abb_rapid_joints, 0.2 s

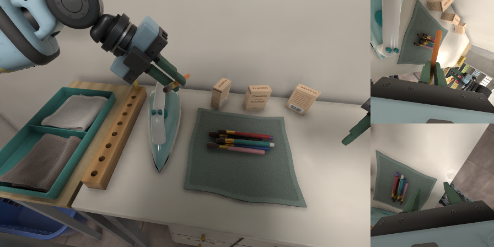R joints 138 62 -93 121 -75 97 -69, 420 -285 1011, 0 0 -100, -79 -62 0, 56. L joints 120 46 -77 106 111 -61 72, 515 78 1052, 10 -70 -71, 20 -68 71, 11. Torso joints 383. Base. Head 9 49. Camera 200 12 1283, 65 10 -75, 15 -99 0
T_ROB_R: MoveAbsJ [138.2,62.2,-93.3,120.9,-75.0,97.1,-68.9], vmax, fine, tool0;
T_ROB_R: g_MoveTo 56.2;
T_ROB_L: MoveAbsJ [119.9,45.7,-76.8,105.9,111.4,-61.1,72.4], vmax, fine, tool0;
T_ROB_L: g_MoveTo 10.8;
Set_torso [383.1];
Set_base [0.0,0.0,0.0];
Set_head [8.7,48.6];

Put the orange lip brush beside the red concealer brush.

T_ROB_R: MoveAbsJ [138.4,62.2,-93.2,120.9,-74.9,97.2,-68.9], vmax, fine, tool0;
T_ROB_L: MoveAbsJ [120.9,42.4,-77.6,104.1,111.3,-62.1,64.4], vmax, fine, tool0;
T_ROB_L: g_MoveTo 6.4;
Set_torso [382.1];
Set_head [8.9,48.6];
